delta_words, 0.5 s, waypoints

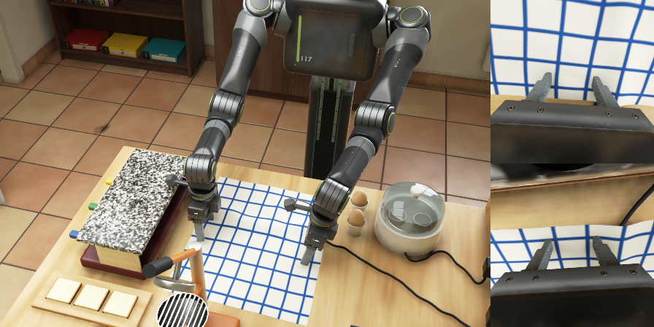R -120 1100 1007, 0 100 0, 27 0 96, 68. L 151 1100 925, -20 98 6, 26 0 96, 68. Camera 2025, -1 66 75, 100 1 0

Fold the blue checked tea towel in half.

R down 3 near 1 tipaway 0 close 14 L right 1 down 4 away 1 tipaway 0 close 10
